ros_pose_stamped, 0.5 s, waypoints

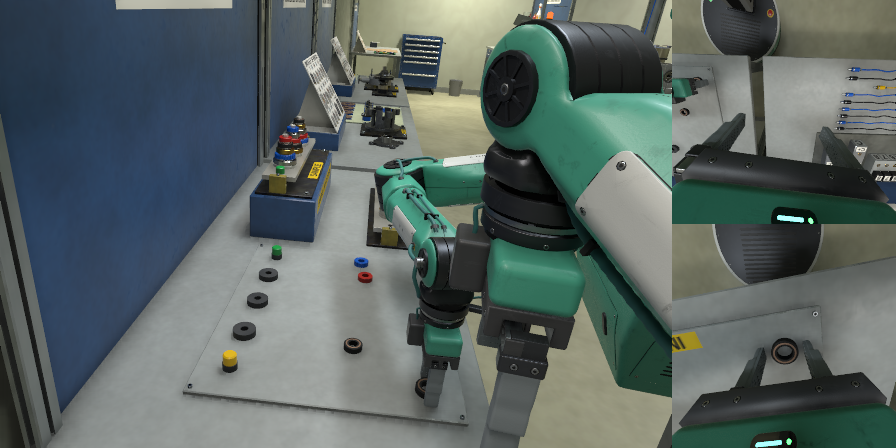R 350 72 15, 0 0 -100, -16 99 0, 55. L 320 389 293, 0 -1 -100, 0 100 -1, 110. Camera 380 703 537, 19 -90 -40, -97 -24 7
right_pose: {position: {x: 0.3501, y: 0.0715, z: 0.0153}, orientation: {x: -0.079, y: 0.997, z: 0.001, w: 0.000}}
right_gripper: {position: 0.0546}
left_pose: {position: {x: 0.3197, y: 0.3887, z: 0.2927}, orientation: {x: 0.001, y: -1.000, z: 0.004, w: 0.000}}
left_gripper: {position: 0.1100}

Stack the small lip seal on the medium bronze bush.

right_pose: {position: {x: 0.3496, y: 0.0718, z: 0.0141}, orientation: {x: -0.079, y: 0.997, z: 0.001, w: 0.000}}
right_gripper: {position: 0.0274}
left_pose: {position: {x: 0.3197, y: 0.3885, z: 0.2928}, orientation: {x: 0.000, y: -1.000, z: 0.004, w: 0.000}}
